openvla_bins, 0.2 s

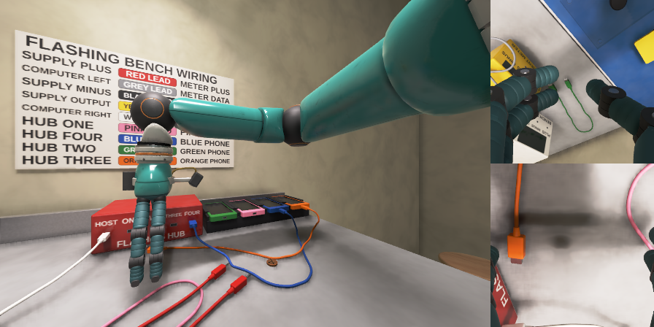R -161 146 291, 0 100 0, 37 0 -93, 126, tips 0 -75 146, 12 74 147, -12 73 147. L -476 -49 -231, -20 98 7, -32 0 -95, 24, tips 0 21 146, 12 -20 147, -12 -20 147. Base. Head -45 0. Camera 185, 0 -100 0

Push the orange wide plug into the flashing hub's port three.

127 132 132 128 128 128 255 128 128 128 128 128 128 128 128 128 128 128 128 128 128 128 48 128 128 128 128 128 128 128 128 128 128 128 128 128 128
